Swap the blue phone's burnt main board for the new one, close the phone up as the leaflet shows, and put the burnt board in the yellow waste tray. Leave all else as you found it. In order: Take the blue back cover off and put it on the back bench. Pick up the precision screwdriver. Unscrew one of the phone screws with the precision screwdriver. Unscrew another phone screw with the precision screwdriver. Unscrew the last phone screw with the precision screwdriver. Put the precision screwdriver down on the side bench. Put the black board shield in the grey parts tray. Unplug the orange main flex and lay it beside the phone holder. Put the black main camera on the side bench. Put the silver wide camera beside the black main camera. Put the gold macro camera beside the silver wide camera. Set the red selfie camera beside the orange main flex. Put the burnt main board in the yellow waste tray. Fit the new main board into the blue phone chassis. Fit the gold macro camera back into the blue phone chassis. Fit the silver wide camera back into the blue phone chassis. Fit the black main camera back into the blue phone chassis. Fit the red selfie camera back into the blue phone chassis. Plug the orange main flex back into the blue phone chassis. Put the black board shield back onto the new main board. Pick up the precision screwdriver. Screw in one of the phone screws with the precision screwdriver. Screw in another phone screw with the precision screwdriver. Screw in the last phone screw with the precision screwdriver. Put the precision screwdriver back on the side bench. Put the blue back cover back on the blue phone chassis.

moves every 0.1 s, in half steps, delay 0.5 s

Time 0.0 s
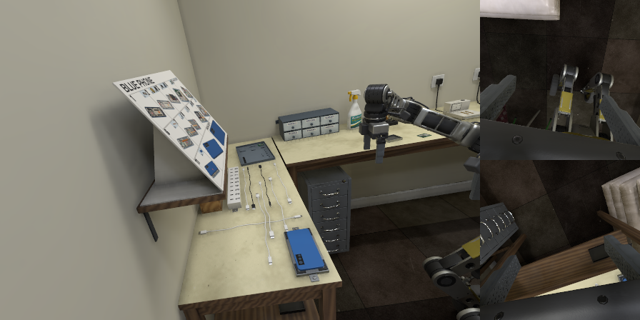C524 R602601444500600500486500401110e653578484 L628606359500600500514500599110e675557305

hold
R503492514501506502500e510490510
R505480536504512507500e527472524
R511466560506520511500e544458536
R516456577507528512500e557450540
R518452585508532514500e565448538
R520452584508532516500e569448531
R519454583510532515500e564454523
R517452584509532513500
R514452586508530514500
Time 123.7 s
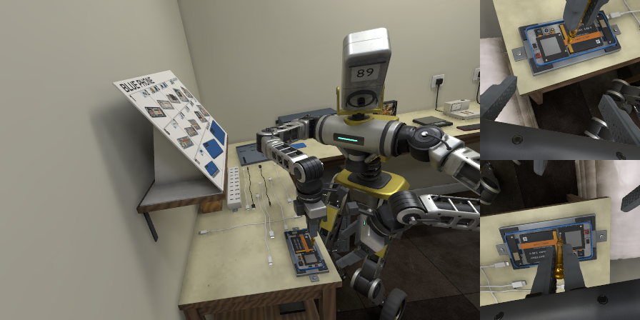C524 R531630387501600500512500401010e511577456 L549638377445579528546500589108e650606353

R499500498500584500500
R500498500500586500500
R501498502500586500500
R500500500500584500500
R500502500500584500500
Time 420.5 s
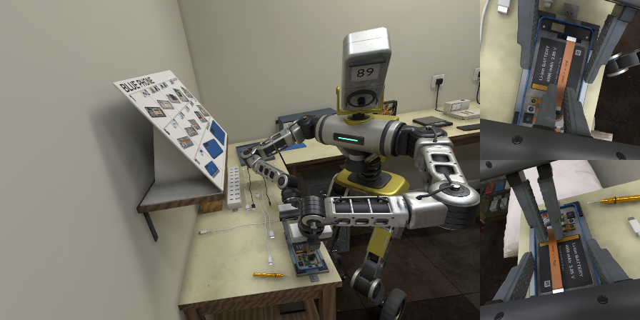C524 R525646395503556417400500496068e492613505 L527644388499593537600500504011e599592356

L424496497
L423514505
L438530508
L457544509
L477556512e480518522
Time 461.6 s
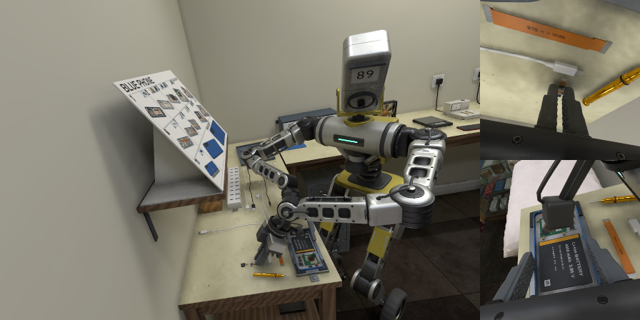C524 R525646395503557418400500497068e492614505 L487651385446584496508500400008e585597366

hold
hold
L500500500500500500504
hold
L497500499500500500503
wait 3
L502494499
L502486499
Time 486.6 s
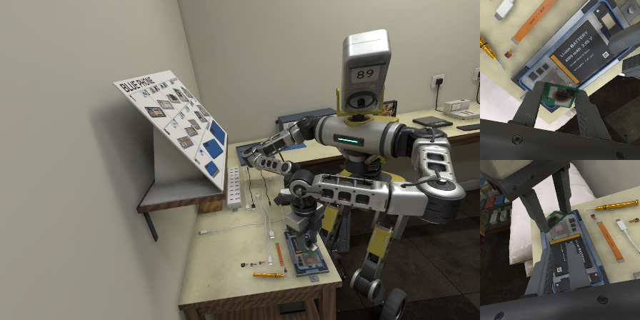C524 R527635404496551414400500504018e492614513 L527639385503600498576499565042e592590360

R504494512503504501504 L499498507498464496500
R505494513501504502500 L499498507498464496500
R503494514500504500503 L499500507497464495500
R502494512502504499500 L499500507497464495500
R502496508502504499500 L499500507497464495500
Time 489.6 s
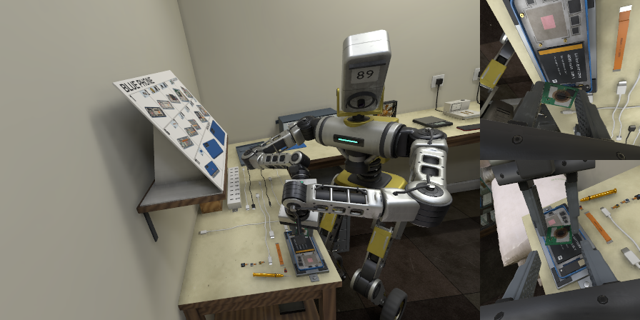C524 R529632409482557420402500522053e493616506 L526638398512591539406498533042e590595361

R500500500500500500497
hold
hold
R499502498
R497504495
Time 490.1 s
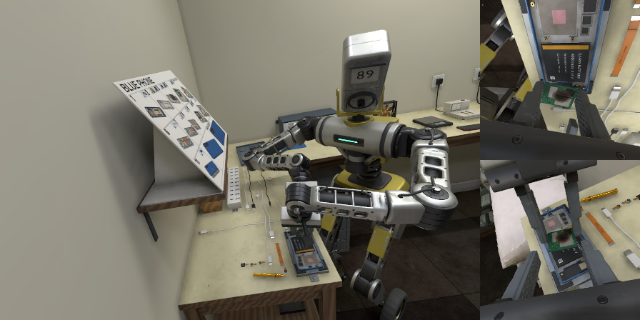C524 R529633407481557420403500523057e493616505 L526638398509591541402500522042e592595361

R498506492501500502500
R497506490
R497504490
R495504491
R496506493
R498506492
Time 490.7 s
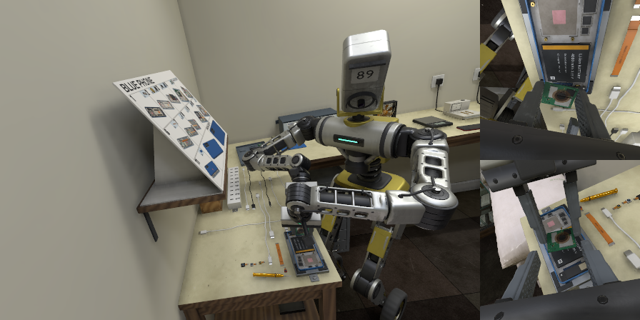C524 R528634406481557420403500523054e493617504 L526638398509591541402499522042e592595361

R497504490
R497504490
R496506493e498496496
R497504495
hold
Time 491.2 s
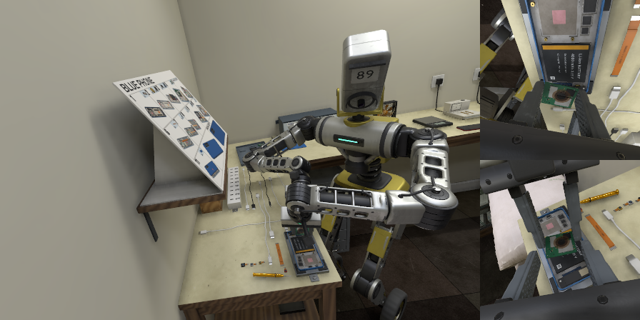C524 R528635404481557420403499523054e494617503 L526638398509591541402499522042e592595361

hold
hold
R500500500501500502495
hold
hold
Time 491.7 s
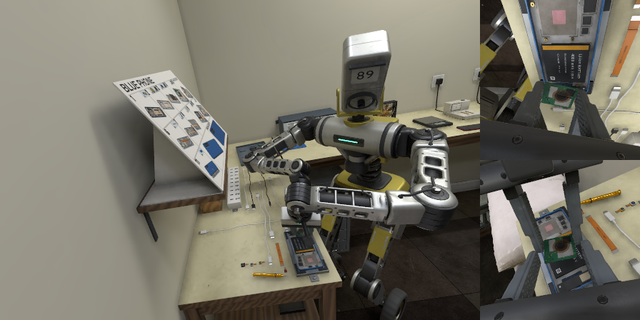C524 R527636402481557420403499523054e494617502 L526638398509591541402499522042e592595361

hold
R500500500500500500496
hold
R500500500500500500497
hold
hold
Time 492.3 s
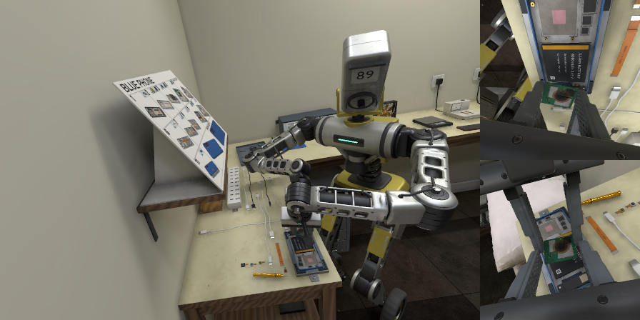C524 R527636402481557420403498523049e494617502 L526638398509591541402499522042e592595361

hold
R500500500500500500496
hold
hold
hold
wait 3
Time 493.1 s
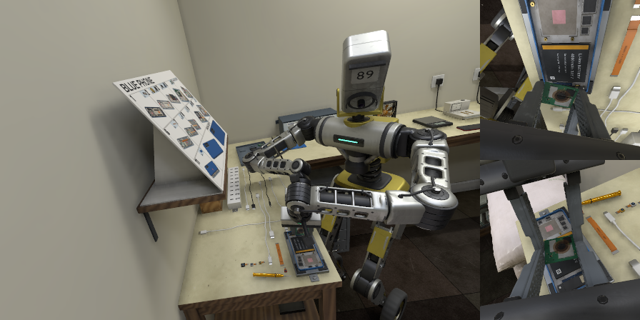C524 R527636402481557420403498522041e494617502 L526638398509591541402499522042e592595361

hold
L500500500500500500514
L500500500500500500503
L500500500500500500503
hold
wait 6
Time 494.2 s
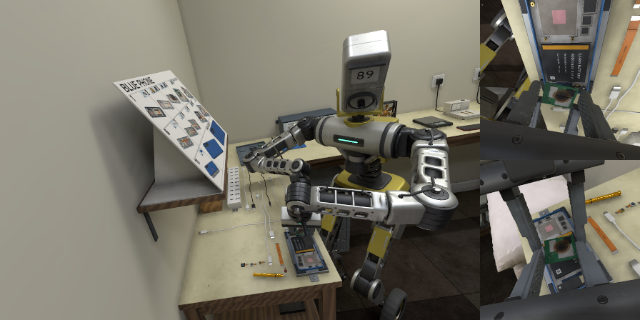C524 R527636402481557420403498523041e494617502 L526638398509591541402499522050e592595361

R501500511 L499492498
R501500520 L499484494e500486500
R505498527 L500482491498506501500
R506498533 L500486487496512502500
R505498538504502498500 L498492483495522503500
R497494542509504495500 L499492480493530504500
R478494548517508493500 L501494477492534506500
R455498556523510492500 L503496476492536506500
R435498564527512490500 L502498474491536505500
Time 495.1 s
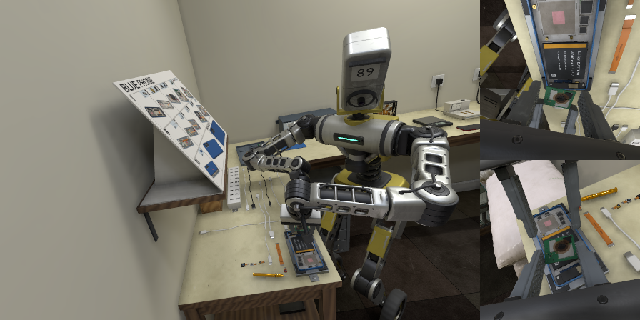C524 R528636409480558421403498523041e494616507 L526634396510592539404499529050e591592361

R421496569528512489500 L502498474491536505500
R416494572527512490500 L502498474490536507500
R419494573526512489500 L502498474490536507500
R429496576522514490500 L501498472491534505500
R441496577519516492500 L499500473491534505500
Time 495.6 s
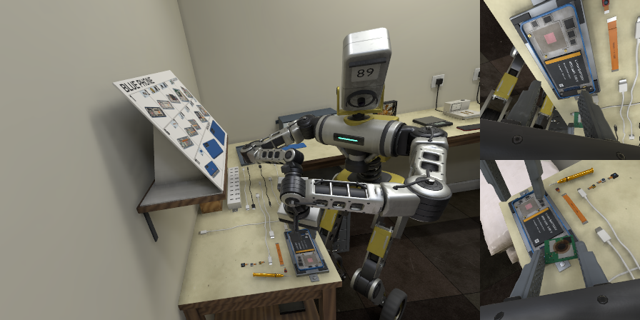C524 R519635422479571433405500530041e491608519 L526633390516594528417498556050e588590363

R452496580516518492500 L500500475495536507500
R459496581513520491500 L501500477498536508500
R460496582511520492500 L501500477498536510500
R461496584512520493500 L501502477498536510500
R465494587512520493500 L500502475500534509500
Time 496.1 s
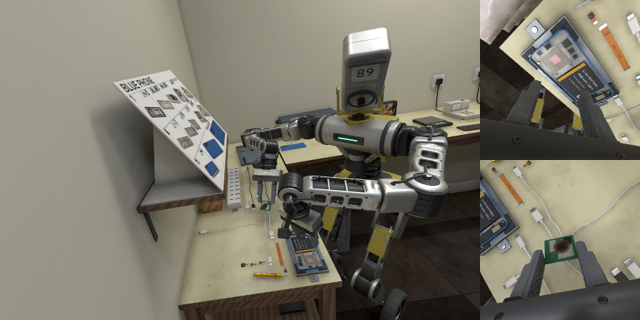C524 R498633443479586453409501542041e494598538 L527633382518597514441499581050e587588363

R467494588512520493500 L499502478500534509500
R468498589511520492500e523484526 L499502478500536509500e515492490
R470500588510520493500 L498502479500536509500
R472500588504522498500 L498502479501534511500
R476500587501524502500 L499502480501536511500
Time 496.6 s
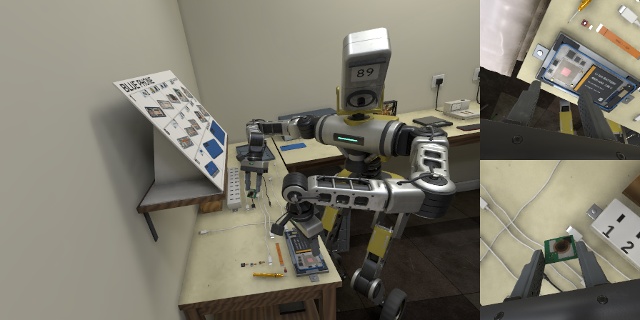C524 R487632466478592468419502559041e504591555 L527633376513599507473497596050e591588361

R479502588499526503500 L500504479500536509500
R478502591499528503500e573476543 L499504478500536509500
R481502592499528503500 L498504479500536509500
R481498592497526504500 L498504479500534509500
R480498594499526503500e565484524 L498504479500534509500
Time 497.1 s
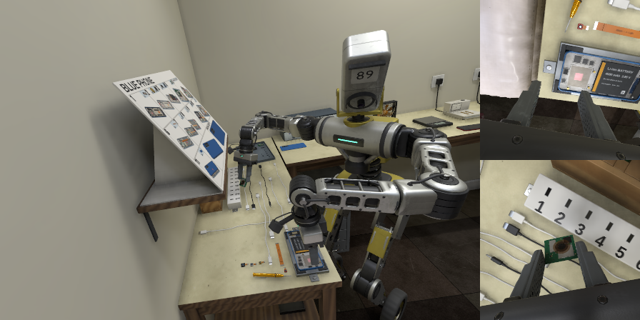C524 R479632491476595478433501575041e519585570 L527634370506600504508495600050e595587359

R480500594499526503500 L499504480500536509500
R478500591500526504500 L500504482501536511500
R476500587500526504500 L498504483503536510500
R474502587498526510500e540498508 L499504485504536507500
R471506590499526514500 L500506487507534505500
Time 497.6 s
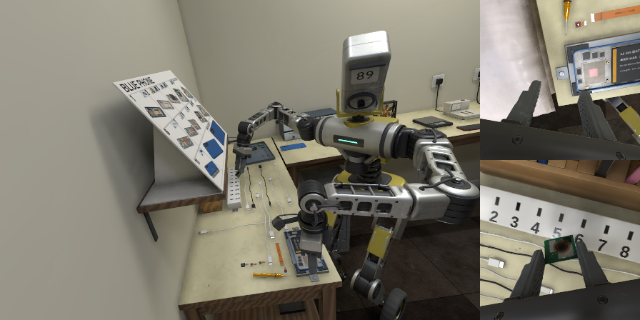C524 R473632517469594484455501589041e538578579 L526635364498600504541497591050e599589356

R471508590499526519500 L500506487510534506500
R468508589499526519500 L500508487510536506500
R464506585499526519500e517510502 L502510487509536504500
R461506580500524516500 L503510489509534504500e498502501
R459506572500524516500e496512502 L502510487510534506500
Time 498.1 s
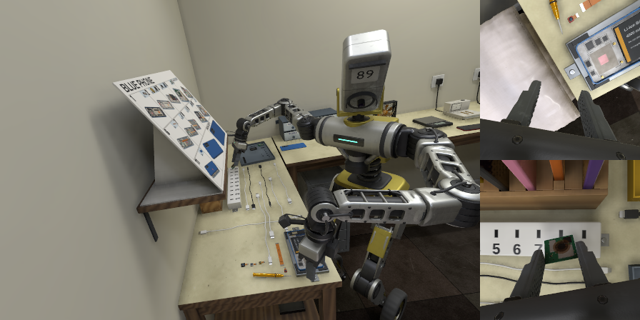C524 R465632542459591491479500598041e551577582 L526636359493599509570498572050e602590355

R457508564500524518500 L502512487510536506500
R450512551500522518500 L502514487509536504500
R446516543501518515500 L502512487509534504500
R445522536503514514500 L502514487509532504500
R448524530502512512500 L502512490509530504500
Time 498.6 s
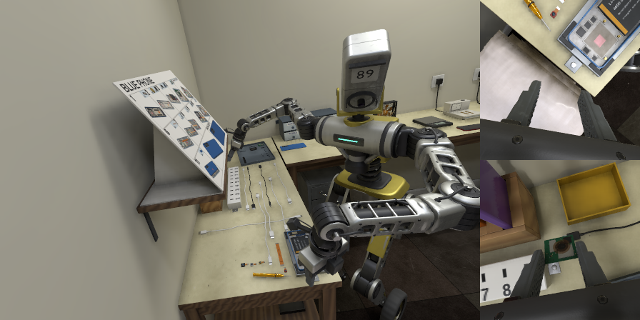C524 R455634565443582502503500600041e555578583 L527638356493597522590497544050e602592355

R457520521503510510500 L502510492506524503500
R466516513502508508500 L502508495505518504500
R482508505 L501504497
R496502500 L500502500500502500500
L500500500
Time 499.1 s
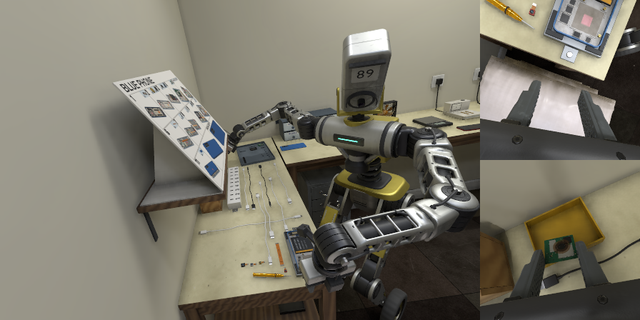C524 R440639577433573513519501598041e546582582 L527642352497595532599498513050e597595357

hold
R500500500
R497504499e500508500
R495510498
R495510498
R495510498
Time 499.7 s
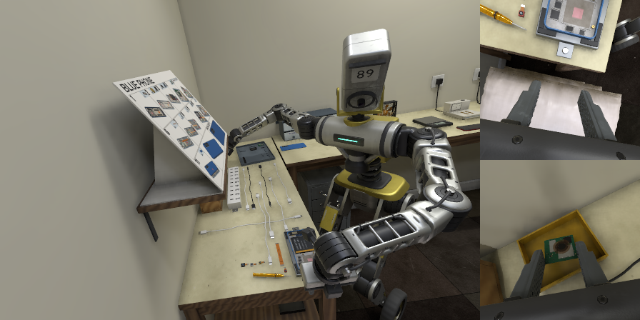C524 R436642578431571516522500597041e542583581 L528643352499594534600500504050e596595358

R496510497
R495510498
R496510500
R496510500
R497510499
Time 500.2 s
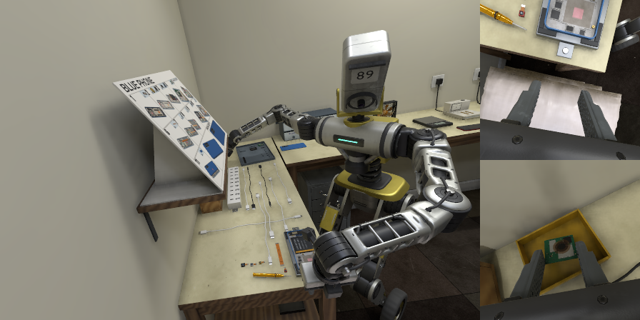C524 R435644578431571515522500597041e541584581 L528643352499594534600500504050e596595358

R500510500
R500508500
R498506501
R498506501
hold
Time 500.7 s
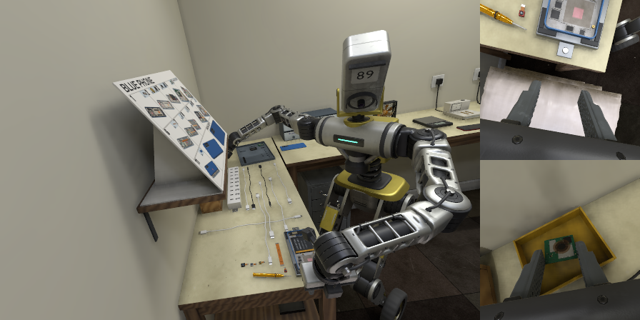C524 R434647578431571515522500597041e539585580 L528643352499594534600500505050e596596358

hold
hold
hold
hold
R500500500500500500514
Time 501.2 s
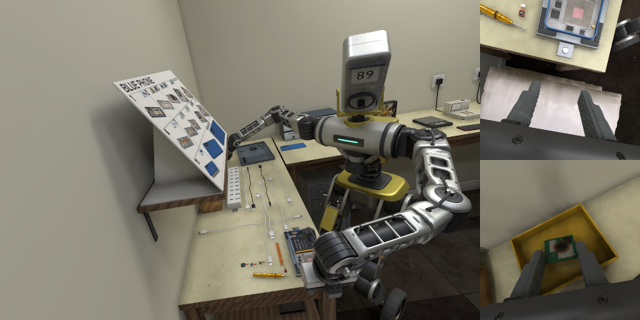C524 R433648578431571515522500597041e538585580 L528643352499594534600500505050e596596358

hold
hold
R500500500500500500494
hold
hold
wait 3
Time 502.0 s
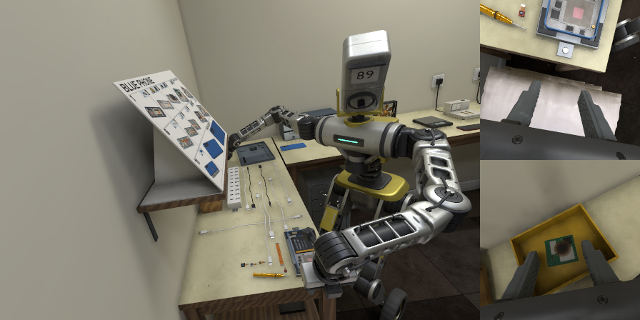C524 R433648578431571515522500597049e538585580 L528643352499594534600500505050e596596358

hold
R502490499
R506480499
R512472498
R517468498499500498500
R527466504498498492500
R540466515498494483500
R555464539498492479500e540488508
R566464560496492475500
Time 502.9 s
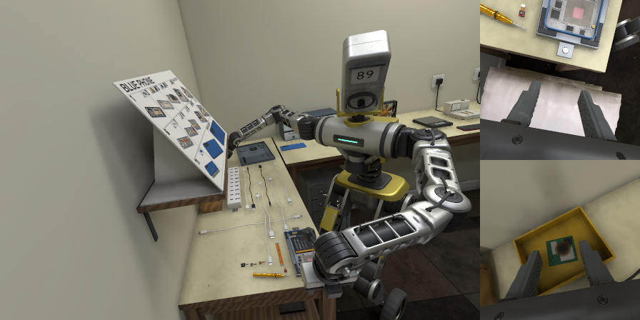C524 R435644578431571516522500597049e541584581 L528643352499594534600500505050e596596358

R572474568493490474500
R571486569496490475500e531498504
R567496566497490477500
R564502565498490479500
R564502565499490478500
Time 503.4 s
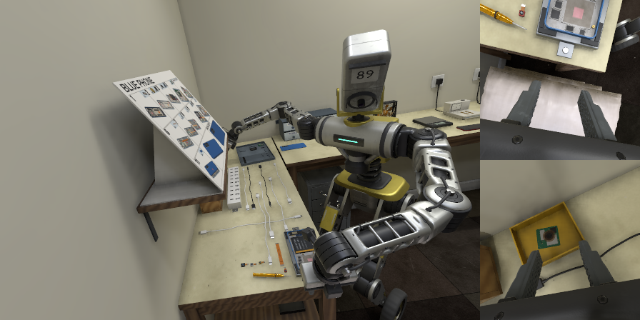C524 R448634586443581511518500598049e551580583 L528643352498594534600500505050e596595358

R566504569499490478500e504502500
R565502567499490478500
R565500567499490478500
R566500565499490478500
R570502563499490478500
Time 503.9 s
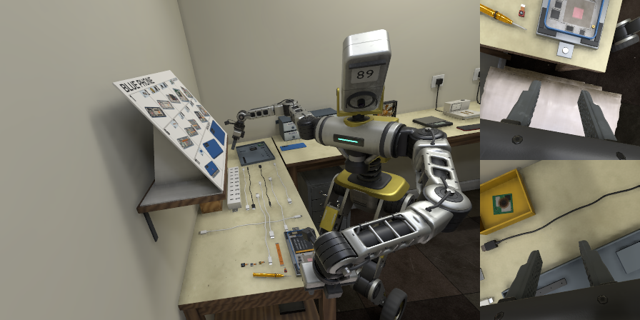C524 R466633605461592503508500600049e557579583 L528643352499594534600500505050e596595358

R571502557500492479500
R571506553501492481500
R575514551501492486500
R578520549501492486500
R573524543501492486500
